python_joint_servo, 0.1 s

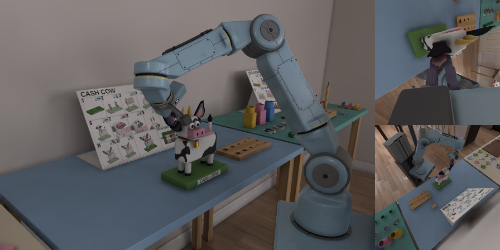R joints 12 28 49 97 -95 123 25, 506 53 228, -1 -70 -72, -34 -67 66, 13. Torso joints 405. Base. Camera 191 893 461, 29 -92 -27, -95 -31 2
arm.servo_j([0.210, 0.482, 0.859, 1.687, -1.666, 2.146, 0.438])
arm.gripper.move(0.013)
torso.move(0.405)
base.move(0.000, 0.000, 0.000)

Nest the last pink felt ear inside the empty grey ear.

arm.servo_j([0.217, 0.486, 0.859, 1.692, -1.665, 2.135, 0.446])
arm.gripper.move(0.009)
